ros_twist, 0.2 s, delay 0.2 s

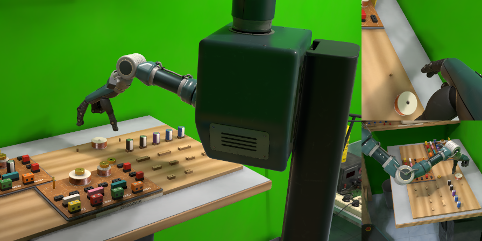R 597 -436 87, 0 0 -100, 100 4 0, 96, tips 15 -12 123, 24 106 124, 6 105 125, -10 40 66, -22 39 59. Base. Camera -150 931 705, 31 -88 -36, -94 -35 4

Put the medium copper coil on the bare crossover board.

twist: {linear: {x: -0.003, y: -0.006, z: -0.053}, angular: {x: 0.00, y: 0.00, z: 0.00}}
gripper: {position: 0.071}
thumb: {thumb_x: -0.001, thumb_y: 0.025, thumb_z: 0.002}
index: {index_x: 0.000, index_y: -0.018, index_z: 0.000}
middle: {middle_x: 0.000, middle_y: -0.033, middle_z: 0.000}
ring: {ring_x: 0.000, ring_y: 0.000, ring_z: 0.000}
little: {little_x: 0.000, little_y: 0.000, little_z: 0.000}
cmd_vel: {linear: {x: 0.000, y: 0.000}, angular: {z: 0.00}}
